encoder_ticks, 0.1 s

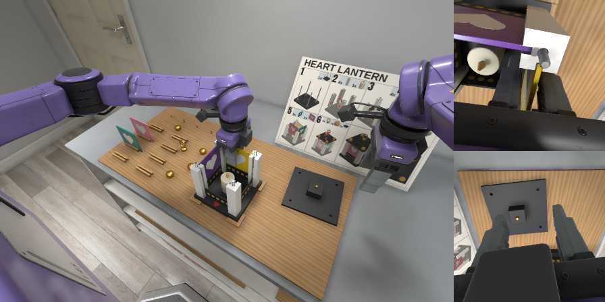R joints 113 53 62 83 74 99 -106, 566 -346 191, 0 0 -100, -98 -19 0, 55. L joints 80 8 93 73 46 107 121, 526 -33 106, 1 0 -100, 100 1 1, 24. Torso joints 780. Base. Camera 173 -265 580, 55 41 -73, 55 -83 -5
3329,2655,2753,2993,2891,3176,842,55,2960,2140,3105,2880,2567,3270,3428,24,780,0,0,2048

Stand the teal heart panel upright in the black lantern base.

3329,2656,2753,2994,2891,3176,842,55,2996,2143,3113,2891,2581,3303,3417,24,780,0,0,2048
